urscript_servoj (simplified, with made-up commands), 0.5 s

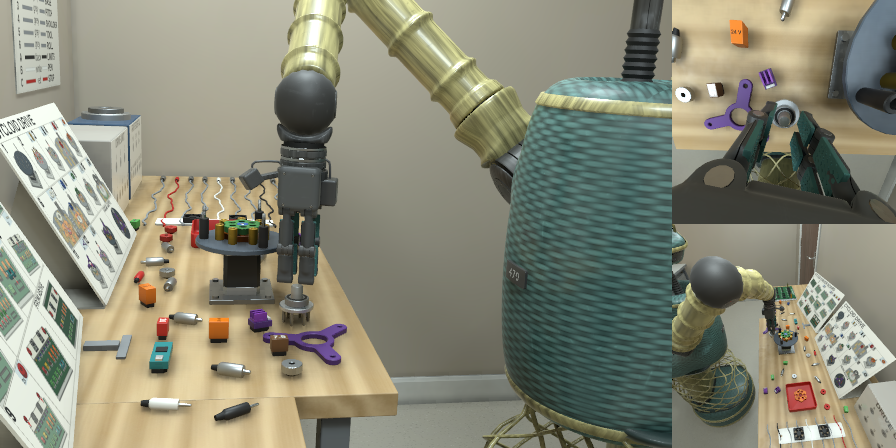R joints 141 29 51 130 -59 -59 -86, 516 -42 84, 1 0 -100, -29 -96 -1, 30. Torso joints 450. Camera 668 894 375, -21 -95 -23, -98 20 5
servoj([2.4536, 0.4995, 0.8974, 2.2625, -1.0231, -1.0246, -1.5039])
rq_move(186)
set_torso([0.450])

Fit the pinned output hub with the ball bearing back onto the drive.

servoj([2.4428, 0.4906, 0.8837, 2.2706, -1.0435, -1.0026, -1.4910])
